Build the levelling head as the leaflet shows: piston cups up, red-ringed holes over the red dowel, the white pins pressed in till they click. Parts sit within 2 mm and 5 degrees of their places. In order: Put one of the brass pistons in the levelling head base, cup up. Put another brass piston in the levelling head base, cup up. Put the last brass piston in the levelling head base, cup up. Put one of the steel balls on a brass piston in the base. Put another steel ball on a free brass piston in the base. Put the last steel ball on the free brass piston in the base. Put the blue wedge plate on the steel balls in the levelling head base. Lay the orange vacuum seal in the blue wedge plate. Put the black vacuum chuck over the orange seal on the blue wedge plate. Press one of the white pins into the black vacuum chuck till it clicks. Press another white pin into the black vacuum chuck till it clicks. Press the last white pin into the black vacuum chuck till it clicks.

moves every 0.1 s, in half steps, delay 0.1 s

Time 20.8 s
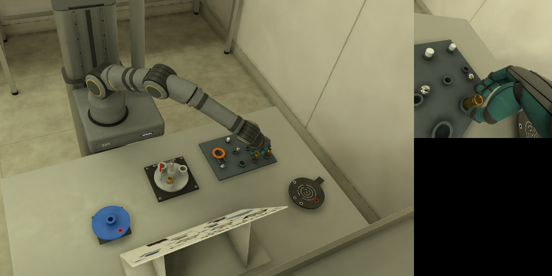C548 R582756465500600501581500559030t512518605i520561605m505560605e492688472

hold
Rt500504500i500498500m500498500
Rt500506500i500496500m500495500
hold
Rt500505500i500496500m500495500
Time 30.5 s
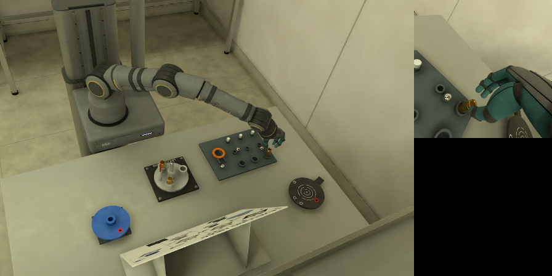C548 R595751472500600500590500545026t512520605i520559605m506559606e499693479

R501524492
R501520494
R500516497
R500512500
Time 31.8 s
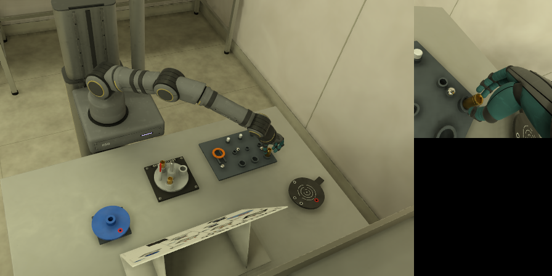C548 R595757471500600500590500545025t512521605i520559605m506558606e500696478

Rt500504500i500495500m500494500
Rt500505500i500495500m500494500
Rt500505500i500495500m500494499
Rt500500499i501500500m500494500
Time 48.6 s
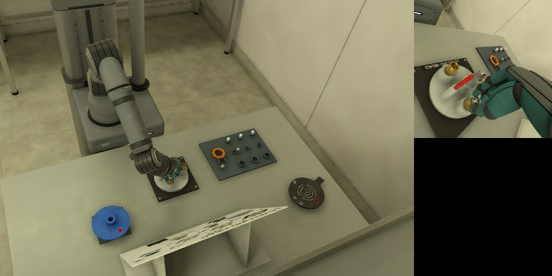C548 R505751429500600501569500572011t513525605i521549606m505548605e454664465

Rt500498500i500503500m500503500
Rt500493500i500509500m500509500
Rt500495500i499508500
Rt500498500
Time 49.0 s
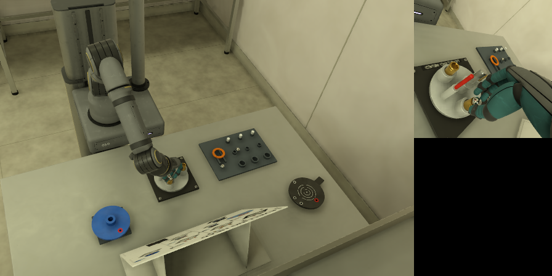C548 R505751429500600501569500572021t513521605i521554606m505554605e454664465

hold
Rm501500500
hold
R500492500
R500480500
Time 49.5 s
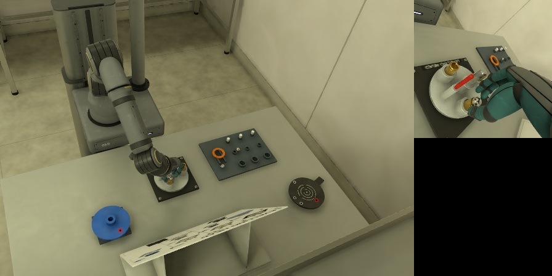C548 R505751429500600501569500572025t513520605i520559606m506558605e454664465

R513470510500502500500
R533468525500506500500
R559480545500514500500
R581496561500524500500
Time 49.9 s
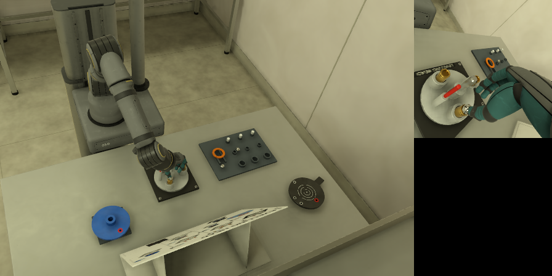C548 R508746432499600500571500571025t513520605i520559606m506558605e454663467

R594510568500534500500
R599518567502540499500
R595518565500542497500
R588518566499544498500
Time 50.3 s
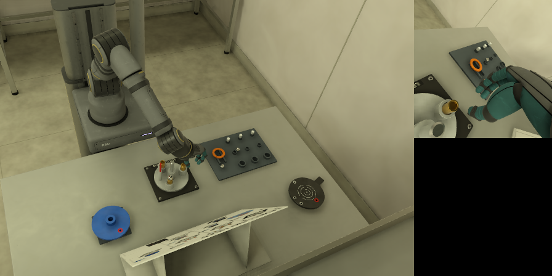C548 R527749446499600501585500552025t513520605i520559606m506558605e458660473

R584516564499544498500
R582514562500544500500
R585514560502544499500
R588518563499544498500
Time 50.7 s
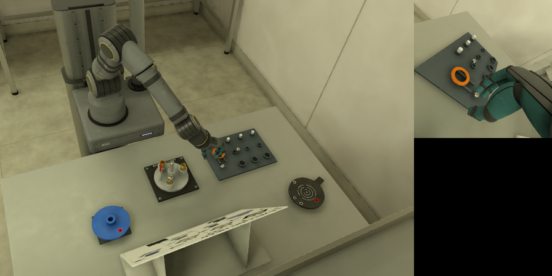C548 R543752457499600501596501527025t513520605i520559606m506558605e463660477

R590520566499544498500
R590522569499540498500
R584518564500534497500
R569516552500526497500
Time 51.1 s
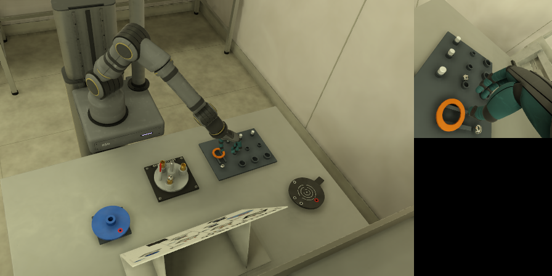C548 R557755468499600501600501505025t513520605i520559606m506558605e470661482

R552514538499518498500
R537516524499510498500
R522514515499506498500
hold
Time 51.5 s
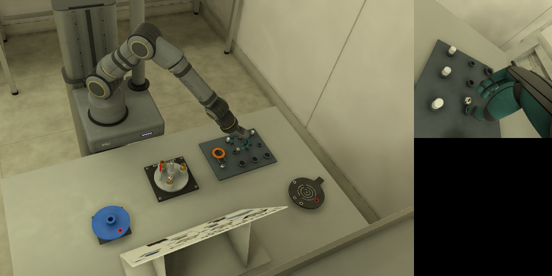C548 R567758475500600501600500494025t513520605i520559606m506558605e480665489

hold
R499500498
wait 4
R498498497
hold
hold
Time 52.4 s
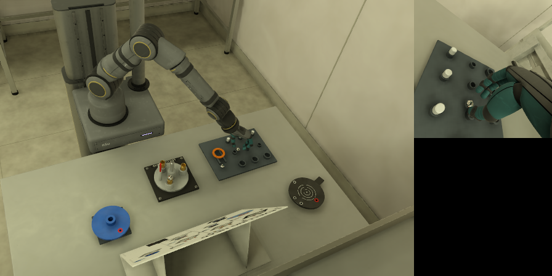C548 R567759475500600501600500494025t513520605i520559606m506558605e480665490

hold
R498508501t500499500m500501500
R497518502
R495524504
R497522502
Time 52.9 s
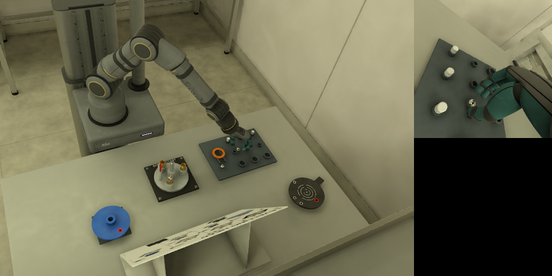C548 R567761476500600501600500494026t513520605i520559606m506559605e481666489

R498518501
R497514500
hold
hold
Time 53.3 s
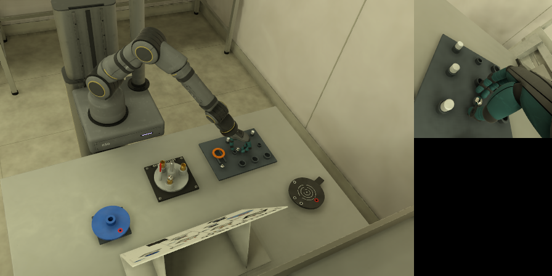C548 R567764476500600501600500494026t513520605i520559606m506559605e482667488

hold
R499500498t500505500i500495500m500497500
Rt500507500i500493500m500495500
Rm500495500
Rt500507499i500493499m500495500
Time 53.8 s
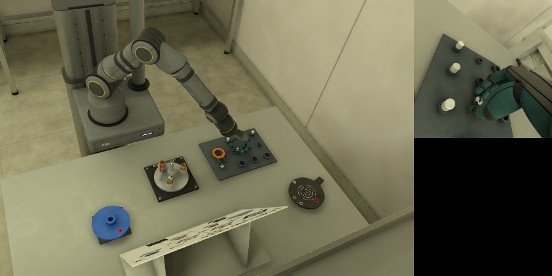C548 R566764476500600501600500494019t513523605i520554606m506556605e482667487

Rt500507499i500493499m500495500
Ri500494500m500495500
Rt500501500i500499500m500499500
Rt500505498i499499499m499498498
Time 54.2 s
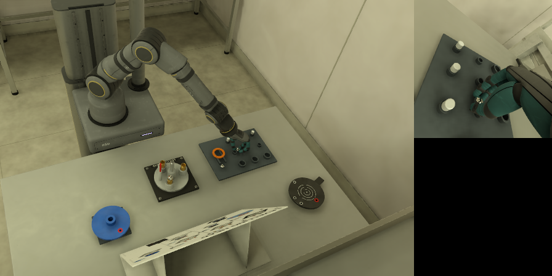C548 R567764476500600501600500494010t513527605i521548606m506551606e482667487

Rt501510497i499497498m499496498
Rt501513496i499495498m499494498
Ri499495498m500495498
Ri499494498m500494497
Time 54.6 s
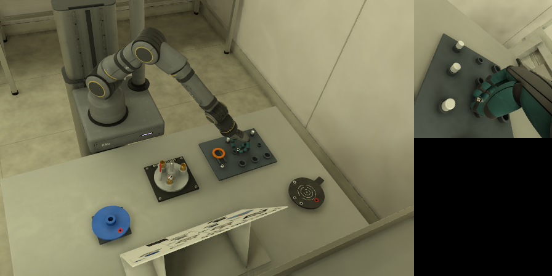C548 R567764476500600501600500494008t513529604i520548605m505551605e482667487

hold
R499498498
R499494498
R496486498
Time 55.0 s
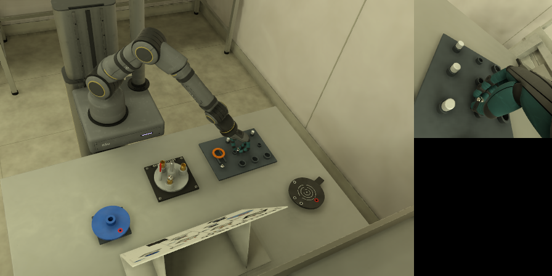C548 R567764476500600501600500494008t513529604i521547605m505551605e482667487

R490476497
R469470489500494500500
R444470478500490500500
R418472460500482500500
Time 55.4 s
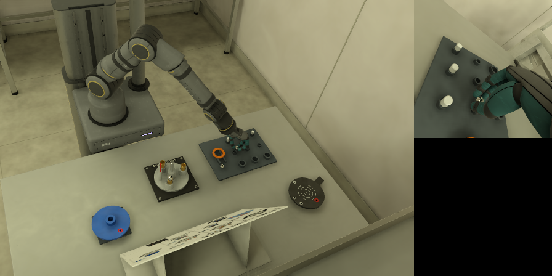C548 R564760476501600501600499495008t513529604i521547605m505551605e480665488

R402476453501476502500e417472453
R392476450501468502500e413474461
R390474451501464502500e419478478
R390474451500460500500e427480491
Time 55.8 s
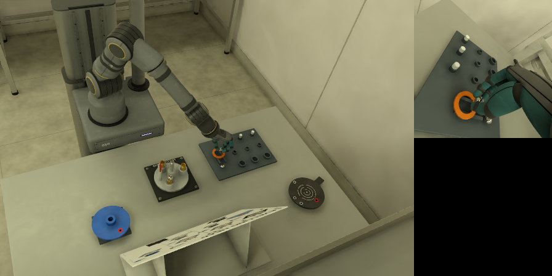C548 R546756468500600500599500511008t513529604i521547605m505551605e466660480

R388476451500460500500e440482504
R385478448503458500500e450486511
R384478443503460500500e460490511
R384476443501462502500
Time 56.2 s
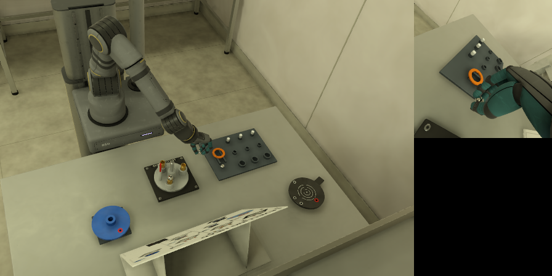C548 R524751457500600500593499538008t513529604i521547605m505551605e452656480

R385476448501464502500
R394480456501470502500
R408484463501476502500
R428492470501482502500
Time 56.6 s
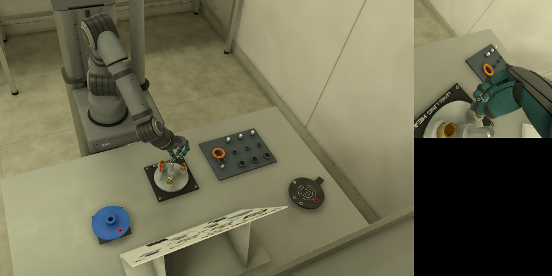C548 R505748449500600500584500555007t513529604i520547605m505551605e447655482

R446498476501488502500
R465504482
R476508489
R488508494500498500500
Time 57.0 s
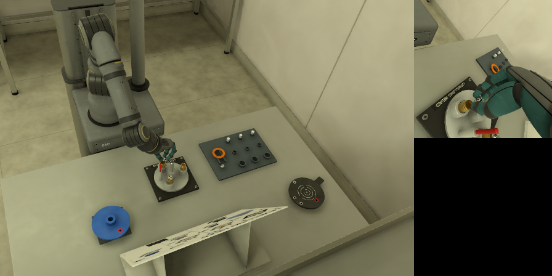C548 R497748446500600501581500559007t513529604i520547605m505551605e446655481

hold
Rt499511496i498496499m500494498
hold
hold
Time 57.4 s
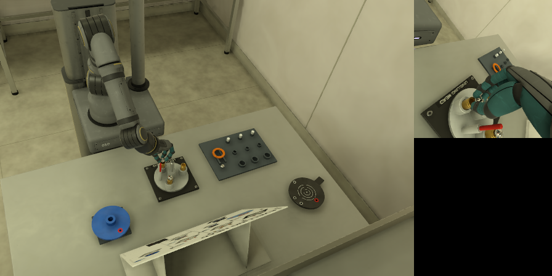C548 R497749445500600501580500560008t513529604i520547605m505552605e446655481

hold
hold
hold
R500500500
hold
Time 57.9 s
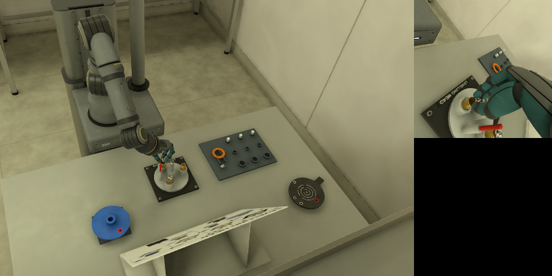C548 R497749446500600501580500560008t512529604i519547605m505552606e446655481

hold
R498504501
R497506505t502510497m500493497
R498510504
R500510503
R500508500
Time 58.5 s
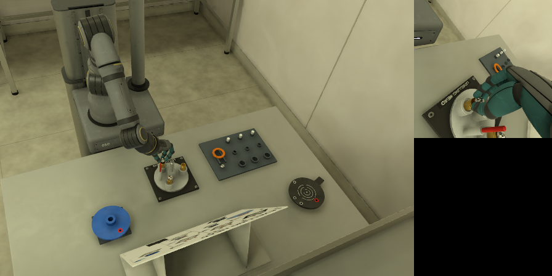C548 R496750446500600501580500560008t512529604i519547605m505552605e446655481

R500506500
hold
hold
hold
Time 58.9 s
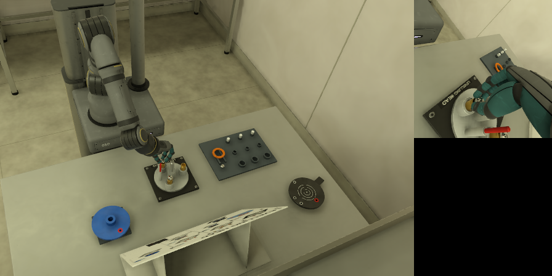C548 R496751447500600501580500560008t512529604i519547605m505552605e446656480

Rt501508498i500497499m500495498
Rt500503499i500499499m500498499
R500498497t500499500i500501500m500501500
Rt500499500i499502500m500501500
Rt500498500i500502500m500502500
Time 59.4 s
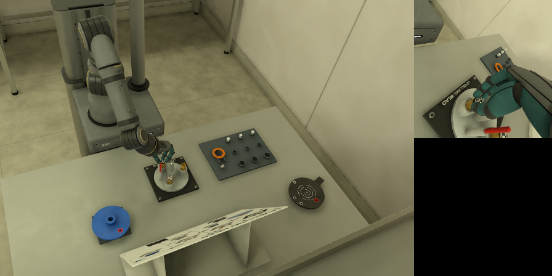C548 R497751446500600501580500560009t512528604i520547605m506553606e446656480

R499500498t500498500i500503500m500502500
Rt500494500i500507500m500506500
Rt501494500i500509500
Rm500503500
